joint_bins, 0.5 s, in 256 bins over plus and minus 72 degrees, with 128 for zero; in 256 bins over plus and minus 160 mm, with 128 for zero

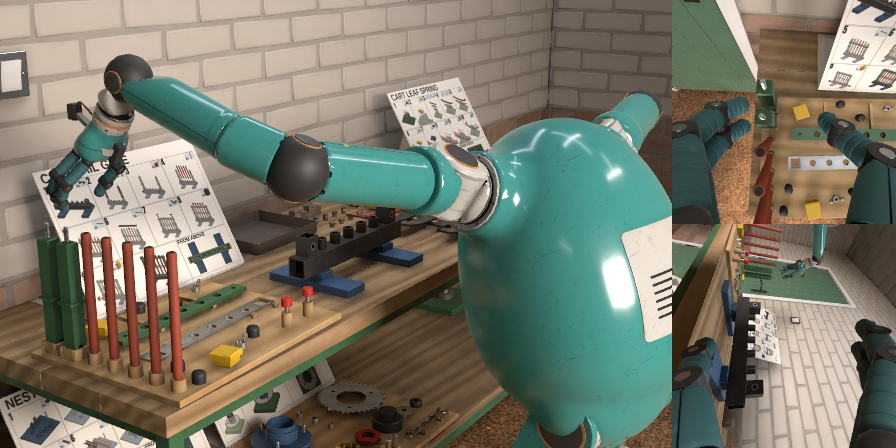R joints 80 96 -122 129 40 65 -9, 287 -174 962, 23 95 21, -24 -15 96, 126, tips 0 -75 146, 12 74 147, -12 74 147. L joints 137 118 -99 76 -81 78 -94, 454 675 1138, 54 10 -83, 19 -98 0, 64, tips 0 41 145, 12 -40 146, -12 -40 146. Torso joints 433. Base. Camera -935 1416 1523, 70 -66 -28, -69 -73 -1

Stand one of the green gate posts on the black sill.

128 128 128 128 128 128 128 255 128 128 128 128 128 128 128 128 128 125 125 126 114 134 124 116 131 128 128 128 128 128 128 128 128 128 128 128 128 128
